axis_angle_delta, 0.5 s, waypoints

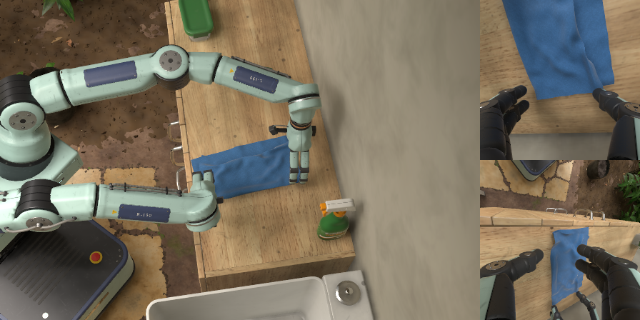R 545 379 918, -27 42 -87, -64 59 49, 60, tips 0 -42 177, 15 40 178, -15 40 178. L 666 648 861, 9 -11 -99, -62 77 -14, 120, tips 0 72 177, 15 -70 178, -15 -71 178. Camera 1002 -119 2509, -25 36 -90, 81 59 1

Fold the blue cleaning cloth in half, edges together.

right position: 0.0 0.0 0.0; gripper: 6.0; thumb: 0.0 -0.1 0.0; index: 0.0 0.0 0.0; middle: 0.0 0.0 0.0
left position: 0.0 0.0 -1.3; gripper: 12.1; thumb: 0.0 0.0 0.0; index: 0.0 0.0 0.0; middle: 0.0 0.0 0.0
